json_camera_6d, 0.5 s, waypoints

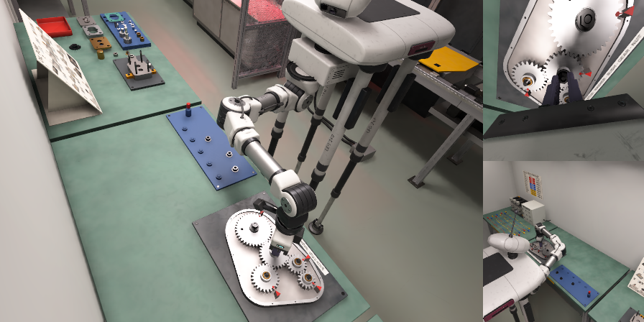R 98 240 849, -13 68 72, 34 -65 68, 16. Base. Camera 832, 13 -68 -72
{"arm": {"position": [0.098, 0.240, 0.849], "rotation": [-0.932, -0.331, 0.148, 0.340, -0.651, 0.679], "gripper": 0.016}, "base": [0.000, 0.000, 0.000]}

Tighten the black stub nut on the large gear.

{"arm": {"position": [0.097, 0.240, 0.849], "rotation": [-0.010, -0.727, 0.687, 0.992, 0.082, 0.100], "gripper": 0.000}, "base": [0.000, 0.000, 0.000]}
